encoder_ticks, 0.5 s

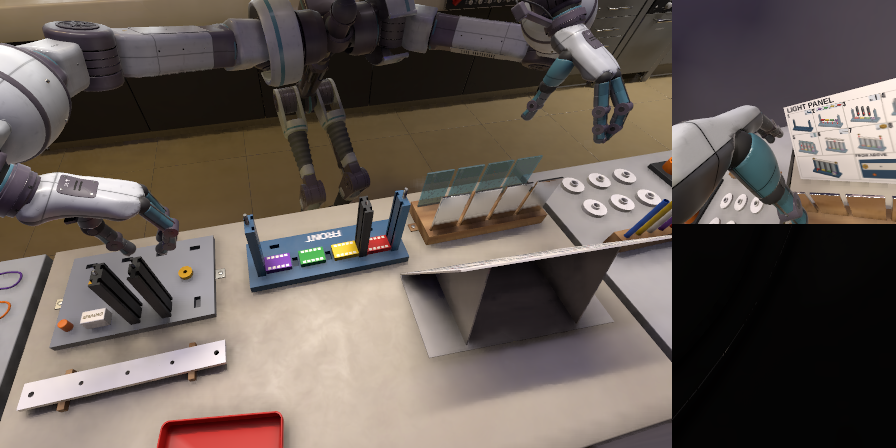R joints -18 115 61 59 140 -99 -84, 713 -607 213, 1 5 -100, 14 99 5, 32, tips 22 32 154, 30 84 154, 6 85 155. L joints 125 47 -56 111 55 -99 66, 789 200 281, 23 -8 -97, -95 -24 -20, 119, tips 21 14 152, 30 -130 154, 6 -130 154. Torso joints 281. Camera 1136 -459 669, -57 27 -78, 40 91 2
1840,3354,2746,2720,3646,922,1094,32,22,32,154,30,84,154,6,85,155,3470,2582,1415,3307,2678,923,2799,119,21,14,152,30,-130,154,6,-130,154,281

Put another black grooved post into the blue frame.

1803,3340,2745,2691,3633,923,1040,32,22,32,154,30,84,154,6,85,154,3476,2580,1417,3305,2680,920,2797,119,21,14,152,30,-130,154,6,-130,154,277
